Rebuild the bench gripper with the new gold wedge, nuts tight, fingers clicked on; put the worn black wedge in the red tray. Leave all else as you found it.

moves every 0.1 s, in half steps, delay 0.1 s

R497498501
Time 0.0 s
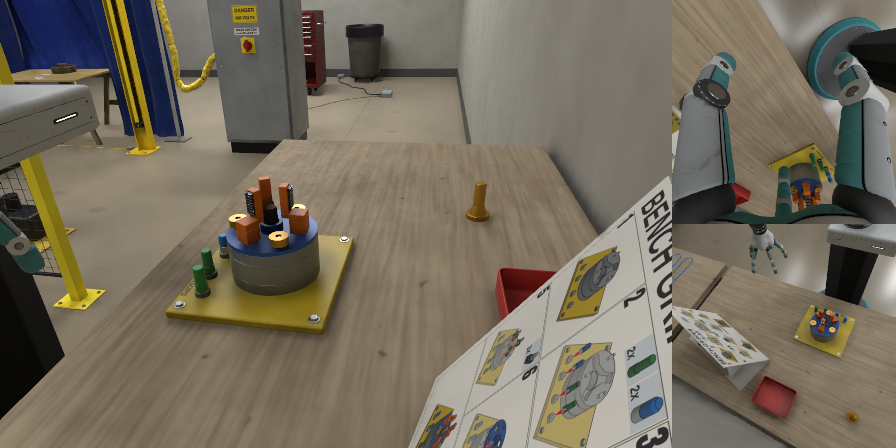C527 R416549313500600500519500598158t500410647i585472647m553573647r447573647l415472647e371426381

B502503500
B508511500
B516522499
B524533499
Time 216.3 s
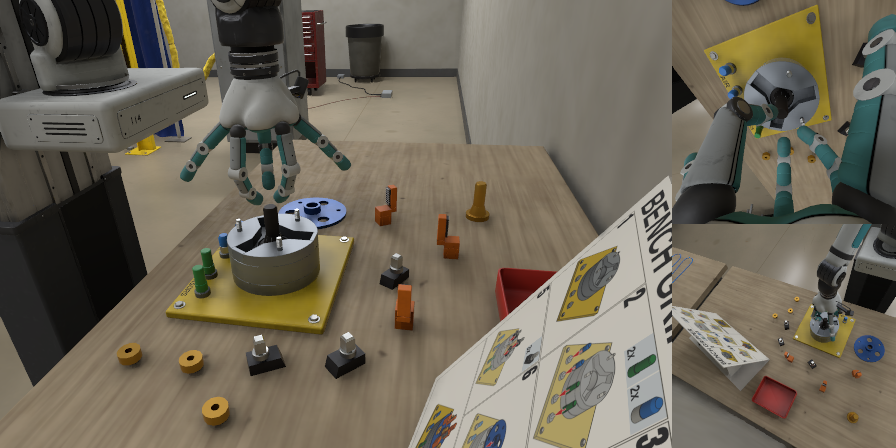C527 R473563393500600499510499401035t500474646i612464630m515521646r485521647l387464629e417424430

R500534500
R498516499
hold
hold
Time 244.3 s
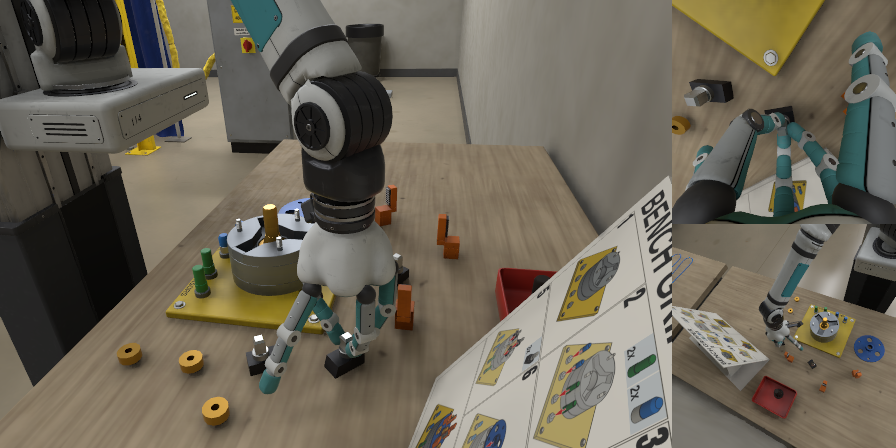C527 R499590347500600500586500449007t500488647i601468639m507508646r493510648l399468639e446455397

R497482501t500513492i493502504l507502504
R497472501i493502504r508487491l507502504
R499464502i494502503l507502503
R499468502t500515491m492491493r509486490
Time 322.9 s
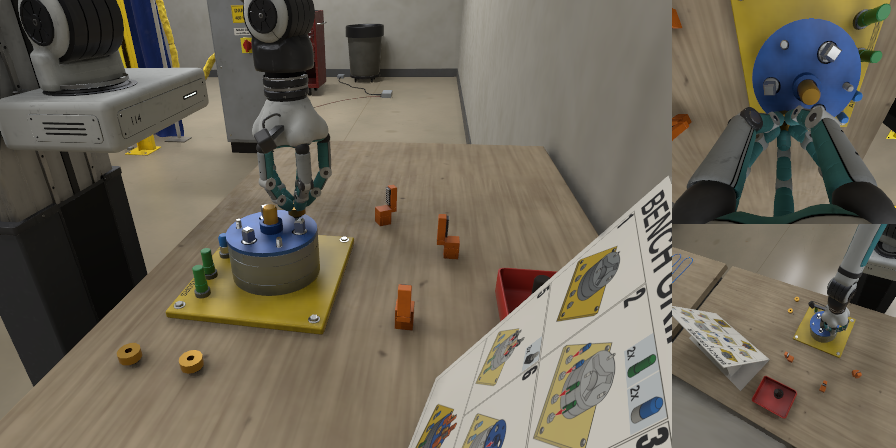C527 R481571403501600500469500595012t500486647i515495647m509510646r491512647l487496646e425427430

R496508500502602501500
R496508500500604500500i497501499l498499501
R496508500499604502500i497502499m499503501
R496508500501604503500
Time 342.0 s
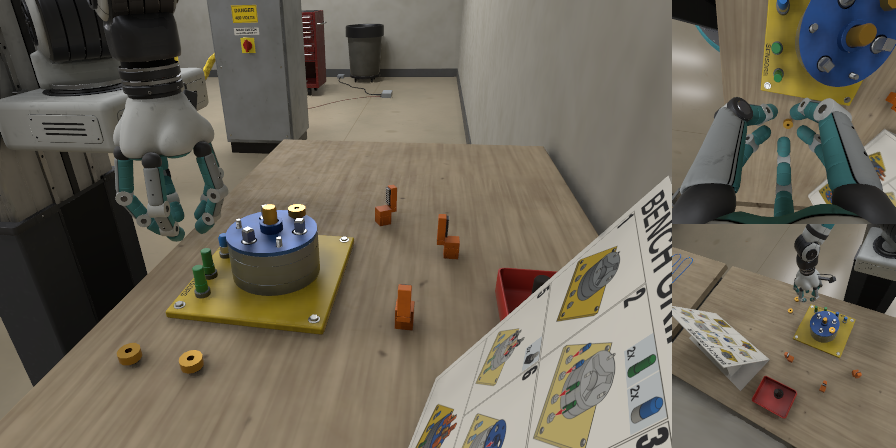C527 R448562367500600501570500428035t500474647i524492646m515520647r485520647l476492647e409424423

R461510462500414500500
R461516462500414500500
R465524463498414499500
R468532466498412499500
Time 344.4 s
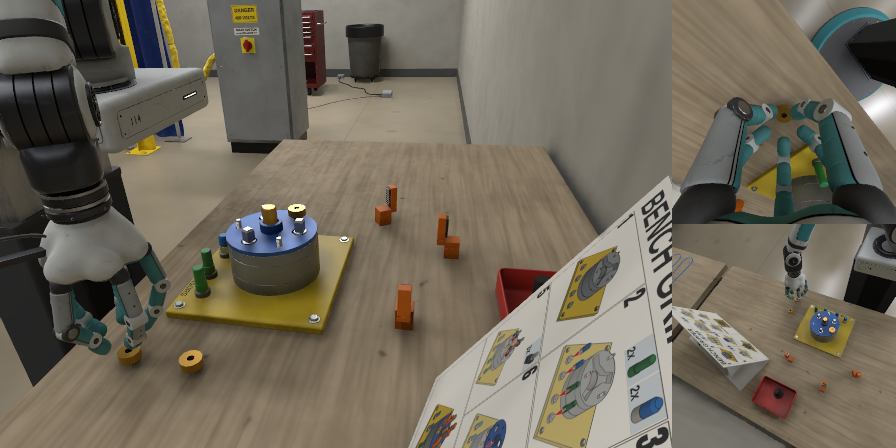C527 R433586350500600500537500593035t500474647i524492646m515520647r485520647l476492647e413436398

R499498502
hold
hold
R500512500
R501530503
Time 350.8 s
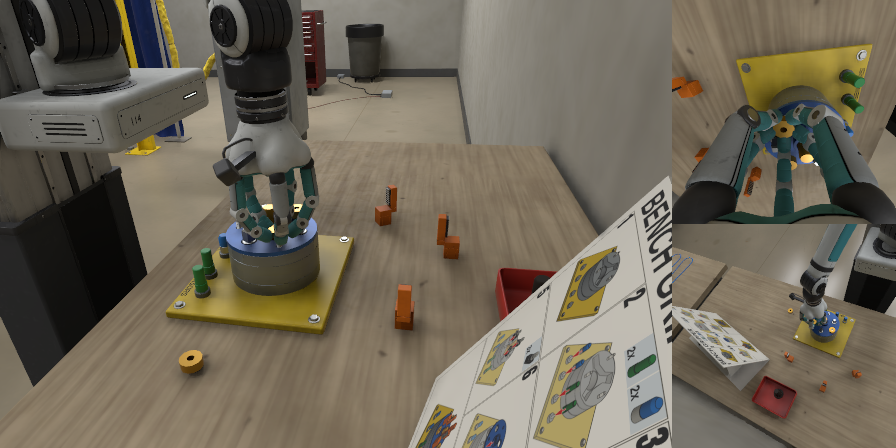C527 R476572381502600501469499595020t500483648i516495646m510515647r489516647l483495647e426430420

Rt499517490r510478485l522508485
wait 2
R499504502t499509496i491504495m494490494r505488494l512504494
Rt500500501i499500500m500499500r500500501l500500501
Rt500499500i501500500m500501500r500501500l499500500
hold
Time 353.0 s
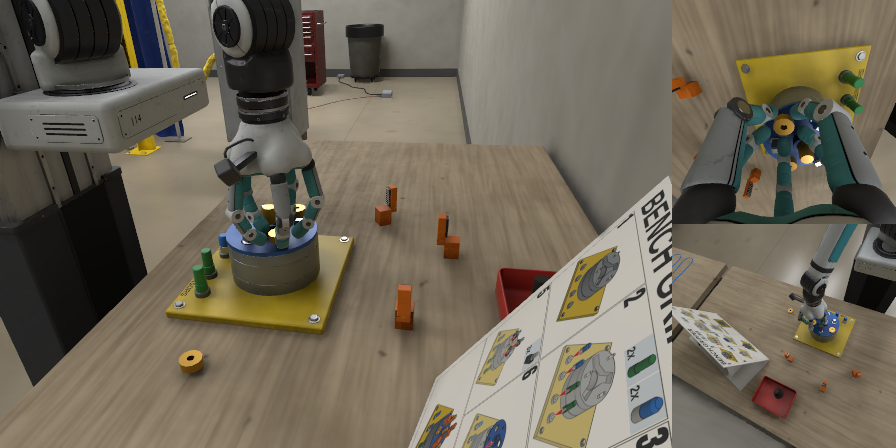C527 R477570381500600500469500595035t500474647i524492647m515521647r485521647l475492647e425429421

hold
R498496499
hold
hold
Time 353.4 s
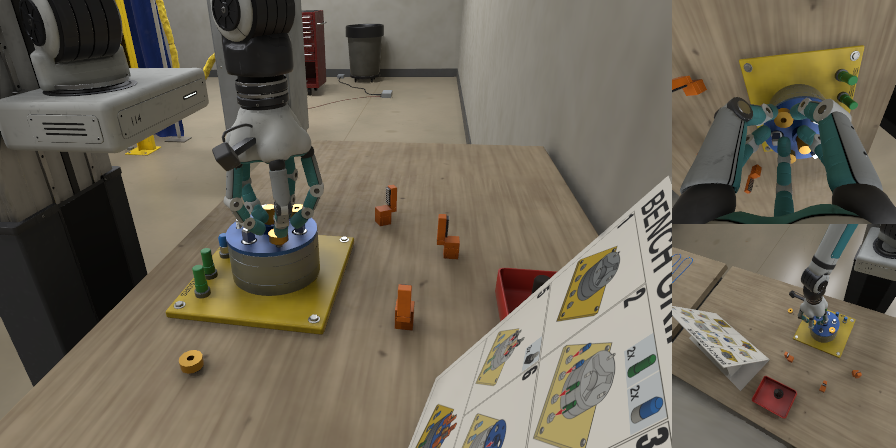C527 R477568381500600500469500595035t500474647i524492647m515521647r485521647l475492647e424428422

R497498501500460500500t500502500i498501500m499498500r501498500l502501500
R497498501500426500500t500506500i494502500m497495500r503495500l505502500
R498498499500446500500t500509500i491503500m495493500r505492500l508503500
Rt500505500i494502500m496496500r504495500l505502500
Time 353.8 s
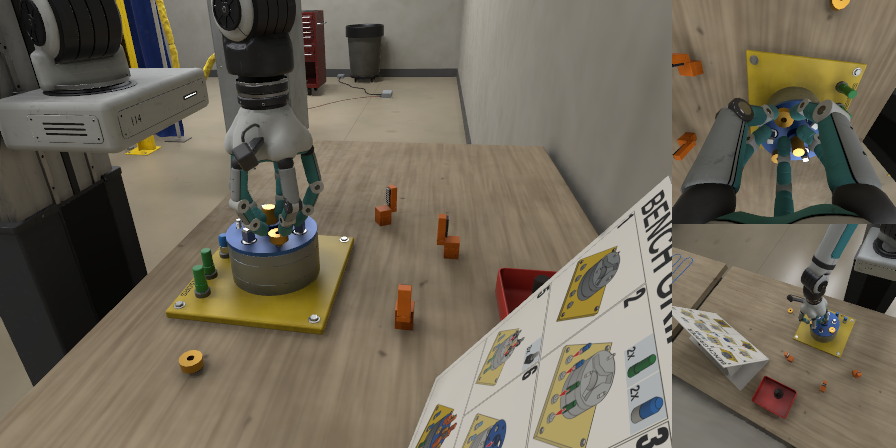C527 R477568381500600500443500582031t500476647i523493647m514519647r486519647l477493647e424428422

Rt500505500i494502500m496495500r504495500l506502500
Rt500502499i497501499m498498499r502498499l502500499
Rt500509495i488504493m492489493r508489493l512504493
Rt500501500i498500500m499498500r501498500l502500500
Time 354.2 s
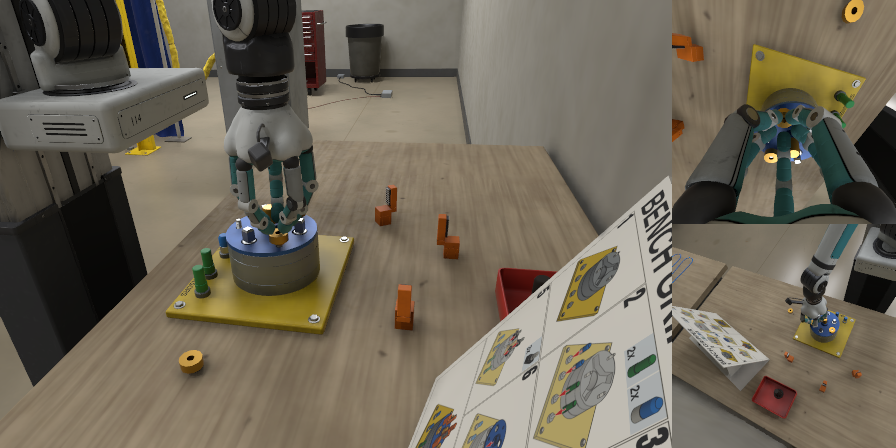C527 R477568381500600500437500578017t500484647i515495647m510514647r490513647l484495647e424428422

R497502501t500503499i494502497m497495497r504495497l505502498
R497508501t500510494i485505490m491487490r509487490l514505491
R497512501t500520487i473509479m484477479r517477479l526509480
R498514499t500497502i503499502m502502502r499502502l497499502
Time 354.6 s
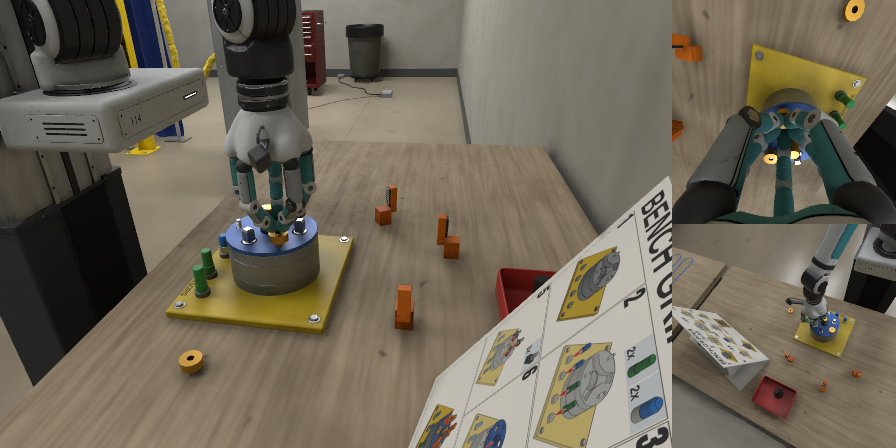C527 R476569381500600500437500578003t500489644i508497643m506508643r495507643l491496643e425429421

R498510499500522500500t500503499i494502497m496495497r504495497l506503497
R498504499500564500500t500510494i485505489m490487489r510487489l515505490
R497506501500592500500t500508496i487504492m492489492r508489492l513505492
R497506501500602500500t500507496i489504493m493490493r507491493l510504493
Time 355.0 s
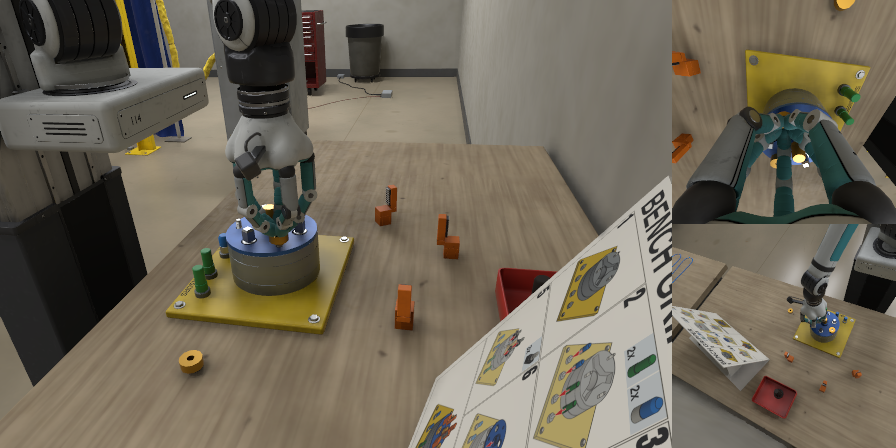C527 R477571381500600500464500593003t500490644i508497643m506508644r495507644l491497644e425429421

R495504502500604500500t500506497i490503494m493491494r506492494l509504494
R497504503502602501500i490503494
R497504503502602501500t500505497i491503494m494492494r505492494
R497506501502602501500t500505497m494492494l508503495
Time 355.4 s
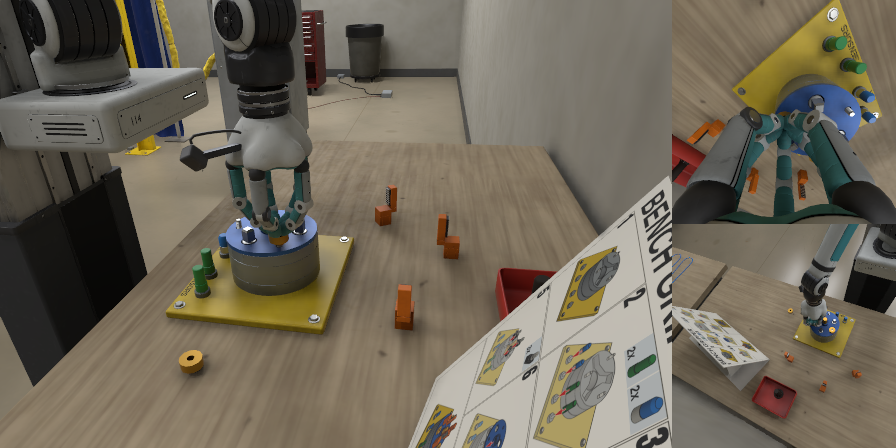C527 R477570381500600500531500595003t500489644i508497644m506508644r495507644l491497644e425429421

R497506503502602501500i492503495m494493495r505493495
R497504503500602500500
R497504503500602500500t500506497i490504494m493492494r506492494l509504494
R497504501502604501500m493491494
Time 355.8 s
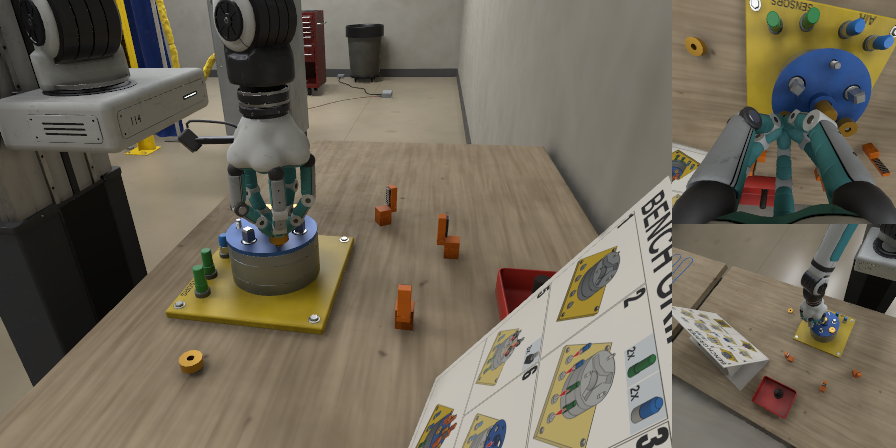C527 R477571381500600500589500546004t500489644i508497644m506508644r495507644l491496644e425429421

R497506501502604501500
R499506502500602500500
R499506502500602500500i491503494m494492494l509504495
R499506502500602500500l508503495
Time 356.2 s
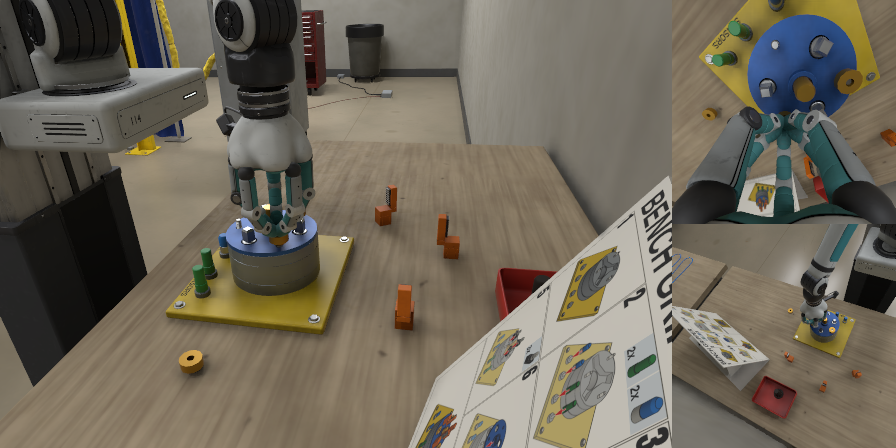C527 R476571381500600500592500460004t500489644i508497644m506508644r495507644l491496644e426429421

R499506502500602500500i492503495m494493495r505493495
R499506502501602498500t500505498
R500506500501602498500m495493495
R500506500500602500500l508503495
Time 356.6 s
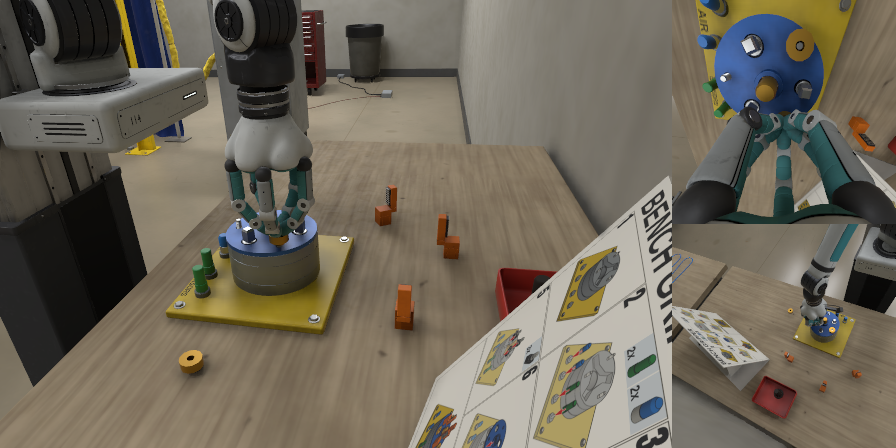C527 R476571381500600500547500412004t500489644i508497644m506508644r495507644l491496644e425429421

R500506500500602500500t500504498i493503496m495493496r505494496l507503496
R500506500498604499500i494502496m496494496r504495496l506503496
R500506500498604499500t500503499i494502497l506502497
R501506498500602500500i495502497m496495497r503496497l505502497
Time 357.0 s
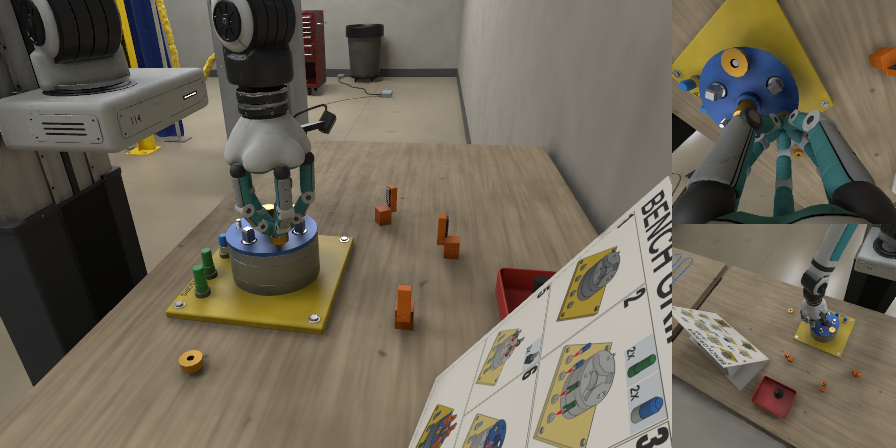C527 R476571382500600500471500404004t500489644i509497644m506508644r495507644l490496644e425429421

R499506497500602500500m497495497
R499506497500602500500t500502499i496501498m497496498r503496498l504502498
R499506497500602500500r503497498
R499506497499602502500t500501499i497501498m498497498r502497498l503501498
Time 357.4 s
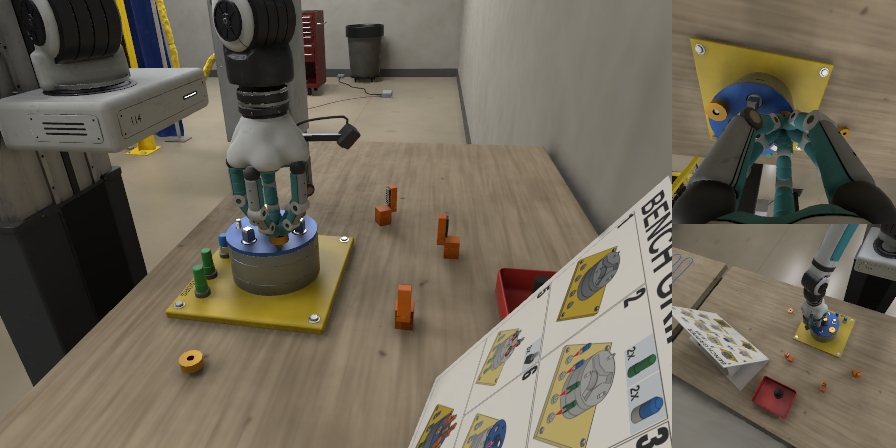C527 R477571382500600500412500453004t500489644i509497644m506509645r494508644l490496644e425429421

R498506499499602502500r502498498
R498506499500602500500t500501500i498501499l503501499
R498506499500576500500t500503499i495502497m497495497r503496497l505502497
R496506499500534500500t500505498i492503495m494492495r505493495l509503495
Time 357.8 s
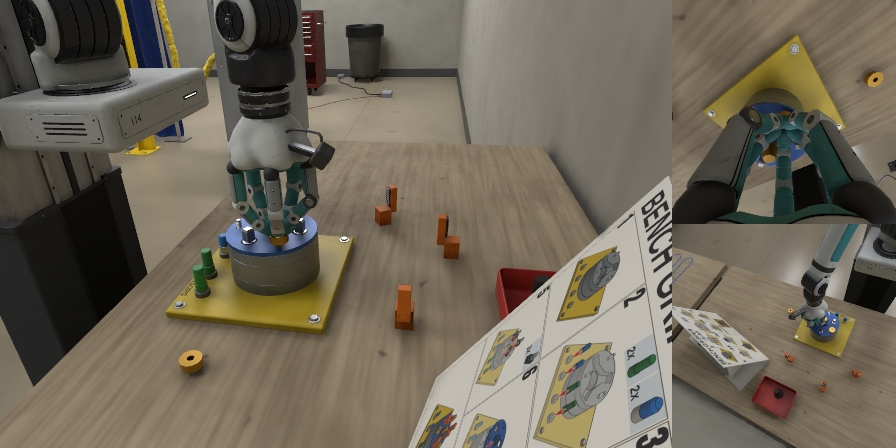C527 R477571382500600500404500528005t500489644i509497644m506509644r494508644l490496644e425429421

hold
Rm495493496l508503496
Rt500504498i494502496m496494496r504494496l506502496
R496502499t500503499i495502497r504495497l506502497
R496494499m497495497l505502497
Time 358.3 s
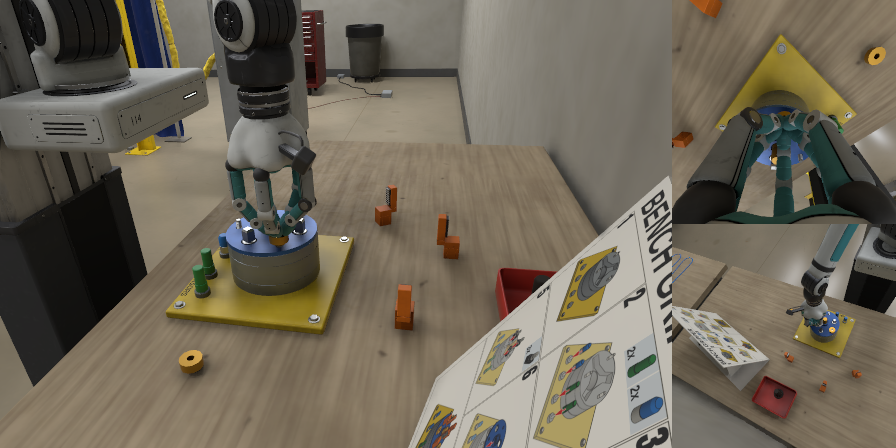C527 R477571381500600500409500542005t500489644i509497644m506509645r494508644l490497644e425429421

R498492499500474500500i496501498r503496498
R498494499500432500500t500497501i504499502m502503502r498503502l497499502
R497498501500406500500
R497498501500400500500t500498501
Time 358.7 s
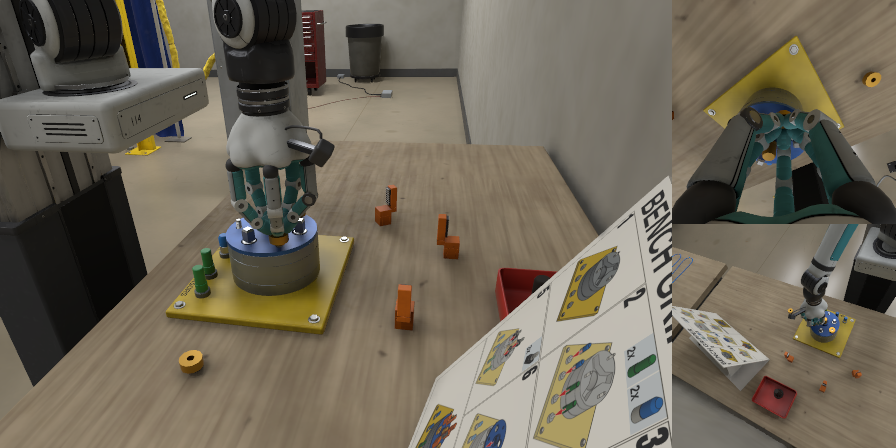C527 R477570381500600500400500499010t500486646i512496646m508511646r493510646l488496646e425429421

R498498499500400500500
R498498499500400500500
R498500499500400500500
R497500501500398500500
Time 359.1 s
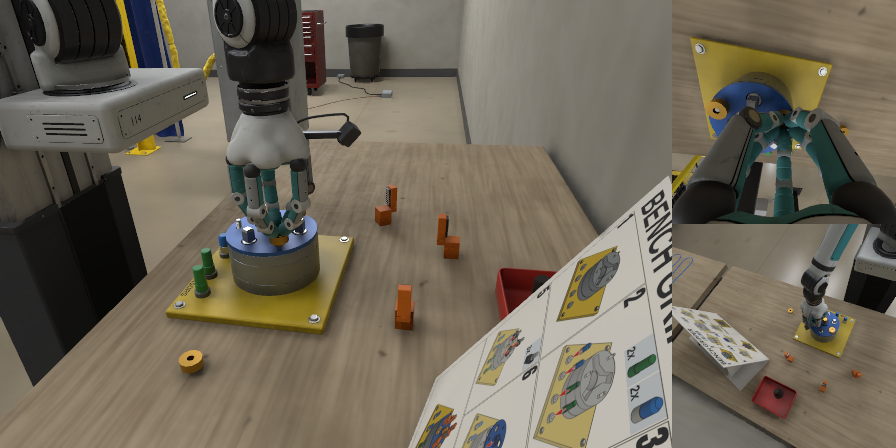C527 R477570381500600500423500436011t500486646i513496646m508511646r492511646l487495646e425429421

R497498501500398500500
R498498499500400500500
R498498499500400500500
R498500499502400501500
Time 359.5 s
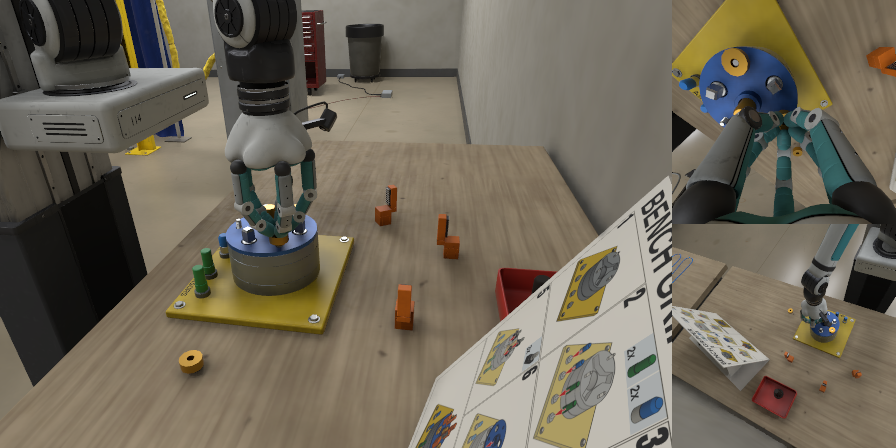C527 R477570381500600499500499400011t500486646i513496646m508511646r492511646l487495646e425429422

R498500499502400501500
R498498499501398498500
R497498501501398498500
R497498501500400500500
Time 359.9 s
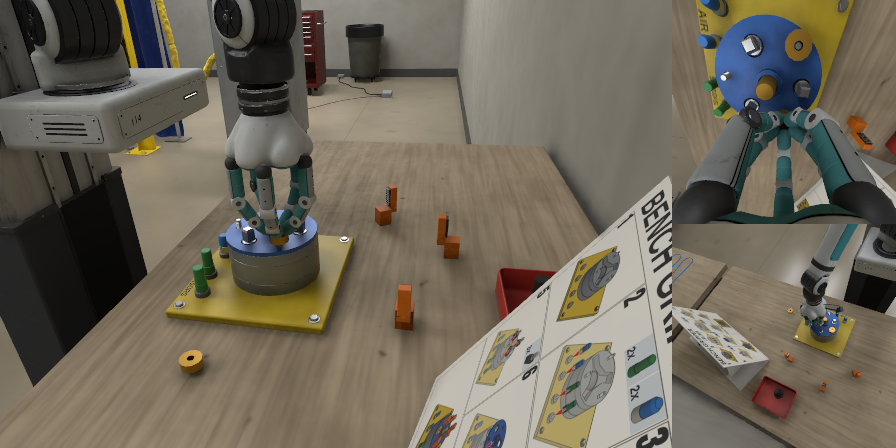C527 R477570381500600500563500422011t500486646i513496646m508511646r492511646l487495646e425429421

R498498499500400500500
R498498499500398500500
R498500499500398500500
R499500502500400500500
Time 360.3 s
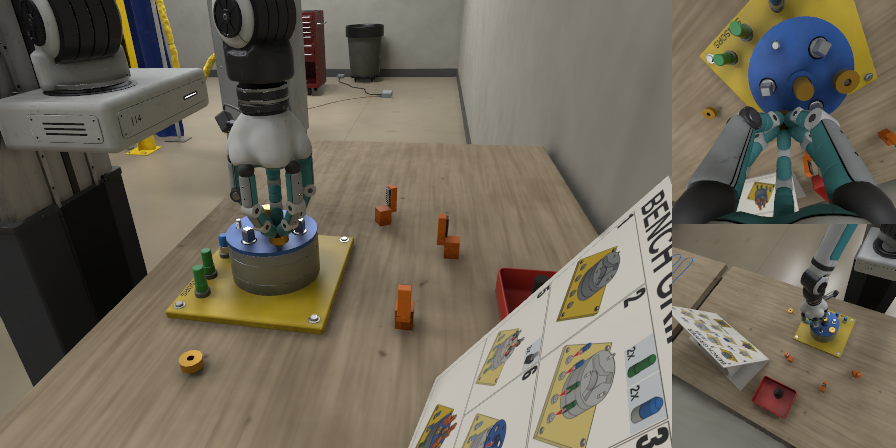C527 R476570381500600500599500489011t500486646i513496646m508511646r492511646l487495646e425429421

R499498502500400500500
R498498499500400500500
R498498499500400500500
R498498499501400498500
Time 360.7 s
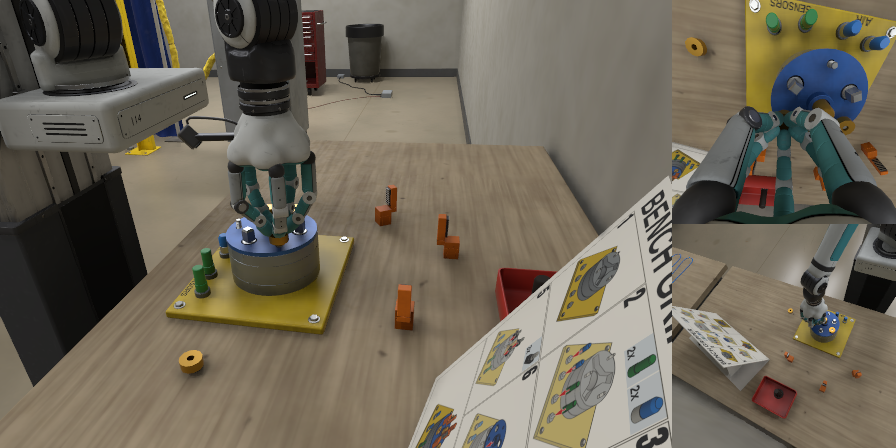C527 R477570381499600500578500562011t500486646i513496646m508511646r492511646l487495646e425429421

R497498501501398498500
R497500501500398500500
R498500499498400499500
R498498499500400500500
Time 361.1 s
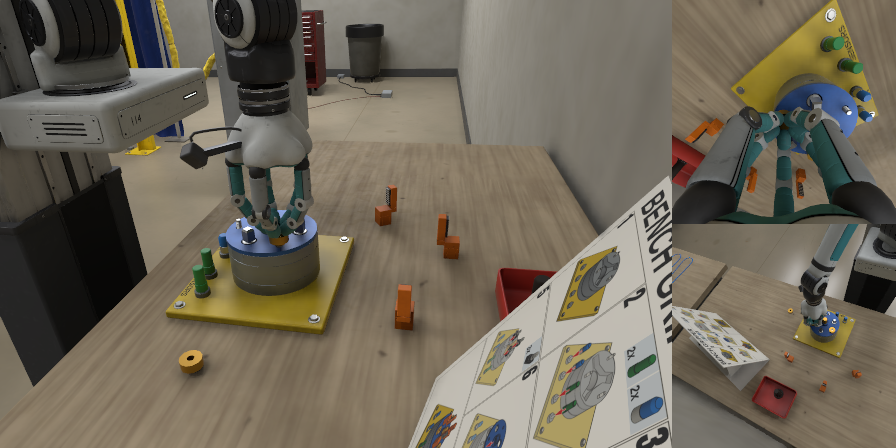C527 R477570381500600500502500600011t500486646i513496646m508511646r492511646l487495646e425429421

R497498501500400500500
R497498501501400498500
R498504499500430500500
R498510499500474500500
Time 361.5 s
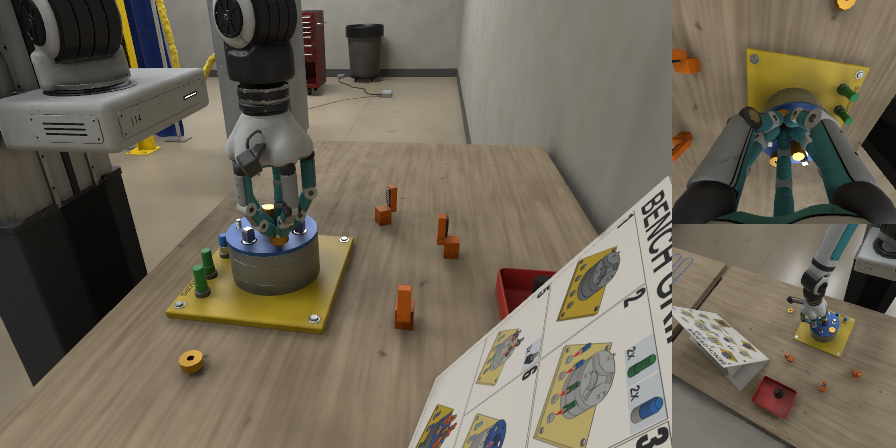C527 R477570381500600500442500581011t500486646i513496646m508511646r492511646l487495646e425429421

R498510499500526500500
R498510499500572500500r499501500
R498510499500596500500i501500501r499501501l499500501
R498510499500604500500
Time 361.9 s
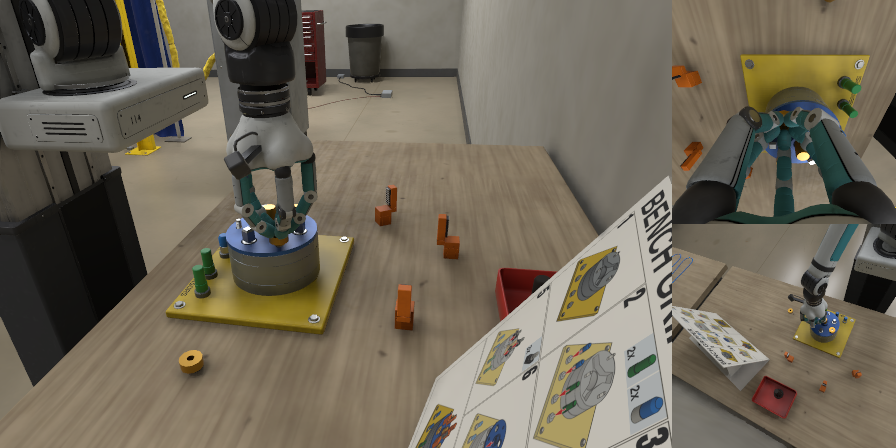C527 R477570381500600500468500595011t500486646i512496646m508511646r493511646l488496646e425429421

R497510501500604500500r498501501l498500501
R497510501500604500500
R498510499500604500500i502500501
R498510499500602500500r498502501
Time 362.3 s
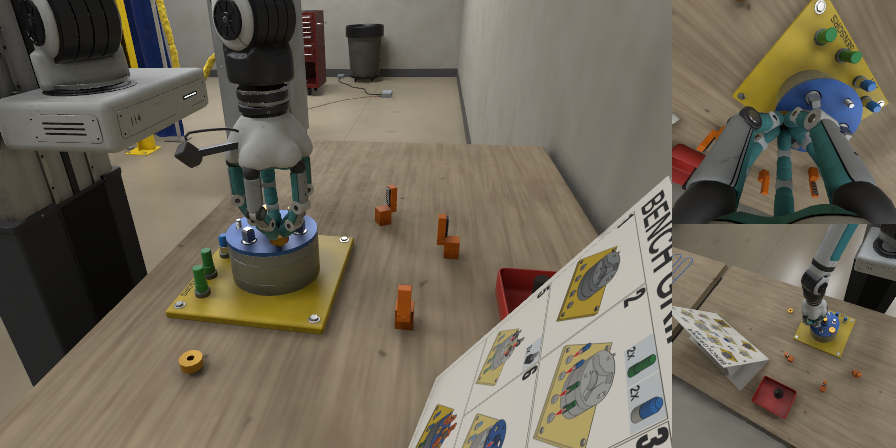C527 R477570381500600500552500585011t500486646i512496646m508511646r493511646l487496646e425429421

R498510499500602500500
R498510499502604501500m499500501l498499501
R498510499502604501500i503500501
R498510499499604502500m499501501r498502501
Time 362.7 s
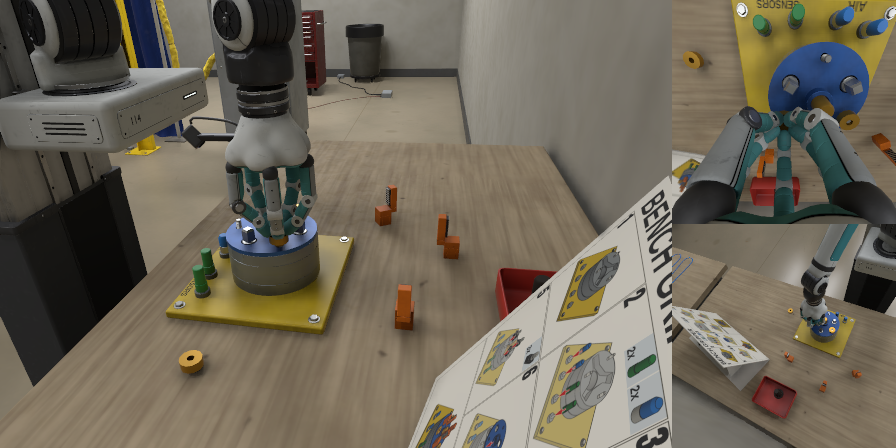C527 R477570381500600500594499533011t500486646i512496646m508511646r492511646l487496646e425429421

R497510501499604502500i503500501
R496510500500604500500i503500502r498501501l497500502
R496510500500604500500r500499500
R496510500502604501500m499503502r501499500
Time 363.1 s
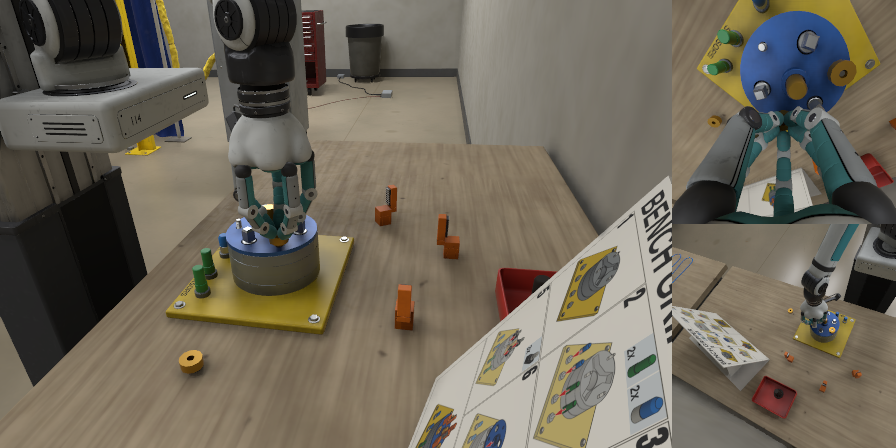C527 R477570381500600499586499449012t500486646i513496646m508510646r490512647l487496646e425429421

R497510501502602501500
R497510501502602501500i504500502
R496510500500604500500
R496510500500604500500m500504501
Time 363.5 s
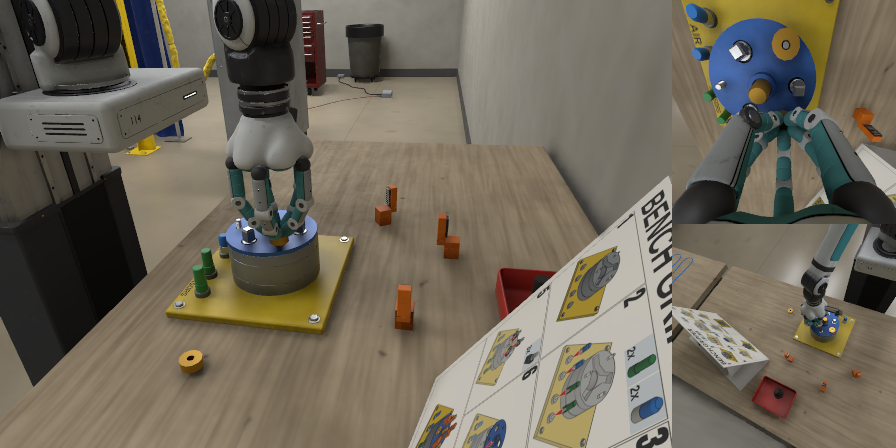C527 R477570381500600500535500406011t500486646i513496647m508510647r491512647l487496647e425429421

R497510501502604501500
R497510501502604501500
R497510501500604500500
R497510501500604500500
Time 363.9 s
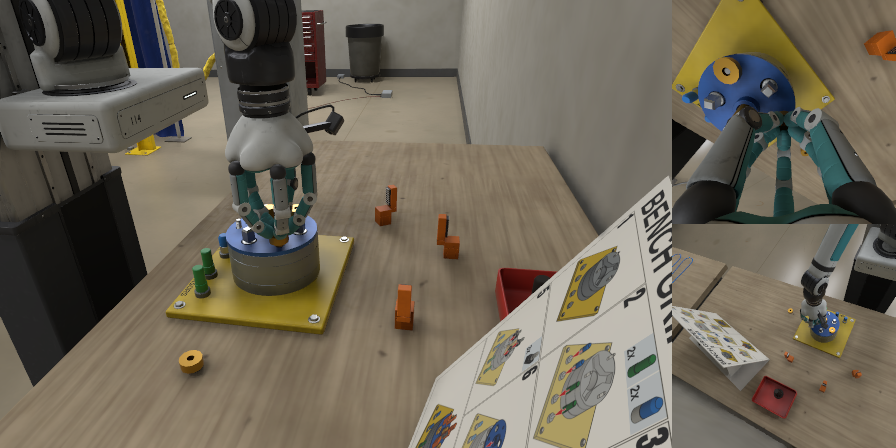C527 R477570381500600500450500414012t500486646i513496647m508511647r491512647l487497646e425429421

R496510500502604501500i504499502m500504501l497498502
R496510499502604501500r501499499
R497510501500604500500
R497510501500602500500
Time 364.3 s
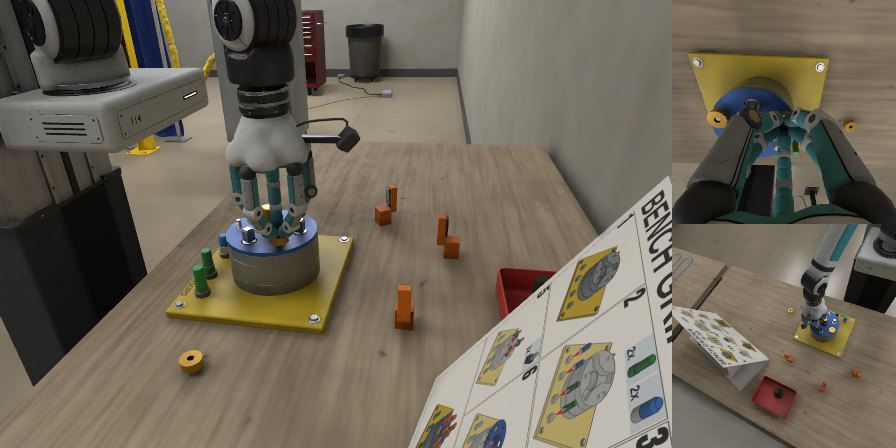C527 R477570381500600500403500474013t500486646i513496646m508512646r492512647l487497646e425429421

R497510501500602500500m501503502l497497502
R497510501501602503500i504498502
R497510501501570503500
R497510501500528500500m501503502l497496502
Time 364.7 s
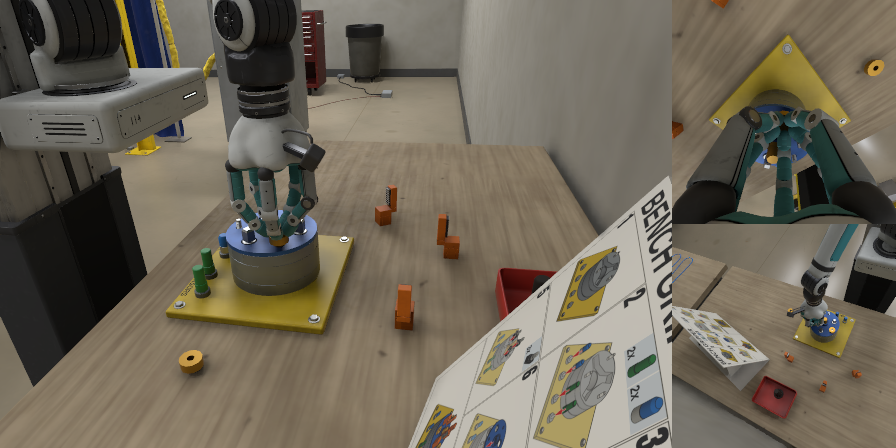C527 R477570381500600500408500539012t500486646i513496646m508512647r492512647l487497646e425429421

Ri505498502r500498500
hold
Rm501503502
R498504499l496496502
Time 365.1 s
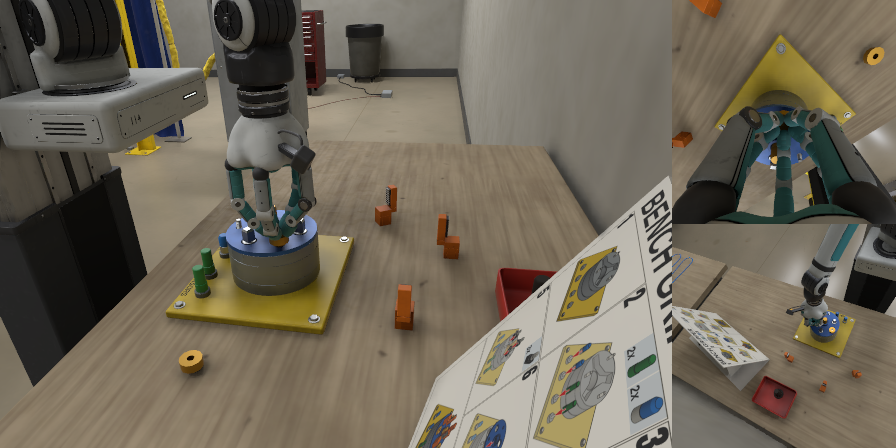C527 R476570381500600500409500542012t500486646i514496646m508511646r491511647l487496646e425429421

R498498499502498501500i504498502
R498496499500466500500i500499500r501499499
R498498499500426500500i497501499m501501501r501500499l498499501
R497498501500406500500m500498499l502502499
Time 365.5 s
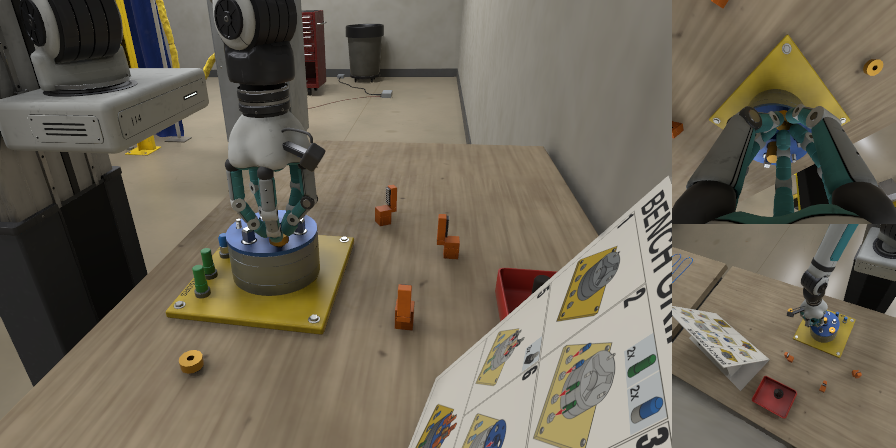C527 R477570381500600500403500523013t500486646i517494648m509514648r492510647l484493648e425429421

R497498501500400500500i497501499r500501500
R497498501500398500500l503503498
R498500499501398498500l502502499
R498500499501400498500
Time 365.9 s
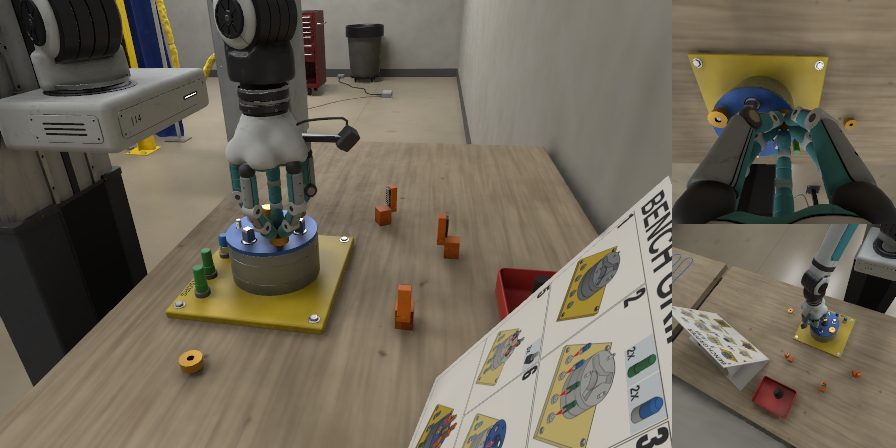C527 R477570381500600500420500440012t500486647i514495647m509512647r492511646l486495647e425429421

R497498501500400500500
R497498501500400500500
R498500499500400500500
R498500499500400500500
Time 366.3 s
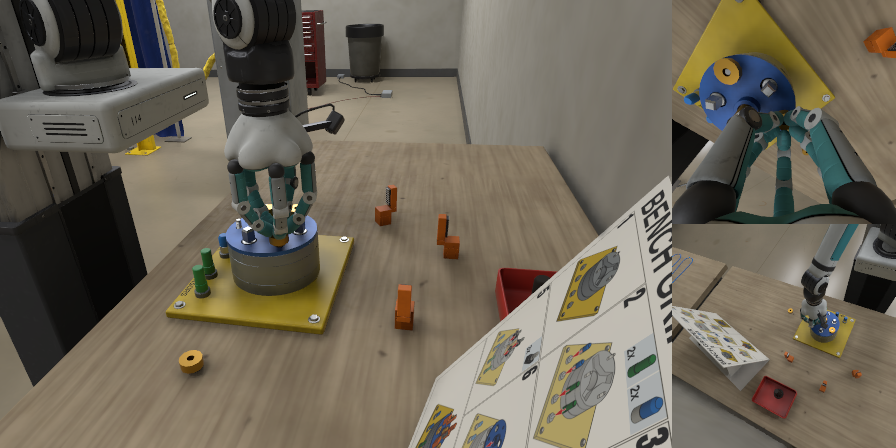C527 R476570381500600500475500403012t500486647i513495647m509512647r492511646l487496647e425429421

R498498499500398500500
R497498501500398500500
R497498501500400500500
R498500499500400500500
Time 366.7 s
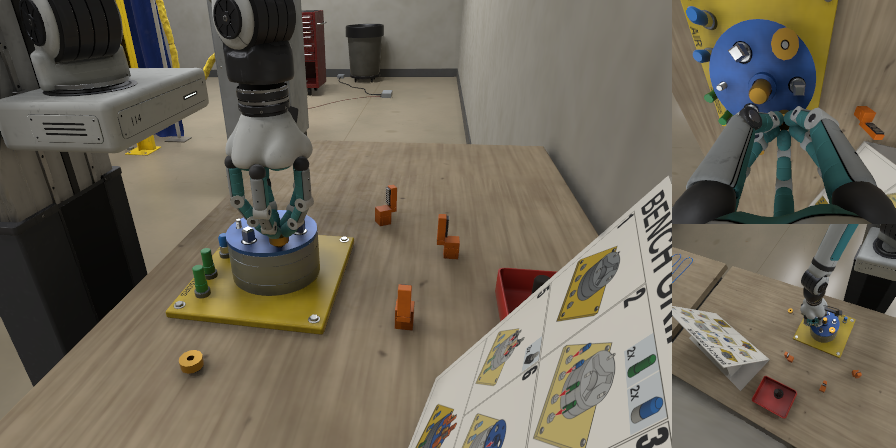C527 R476570381500600500550500414012t500486647i513495647m509512647r492511646l487496647e425429421

R498500499500400500500
R498498499500400500500
R498498499500398500500
R498498499500398500500
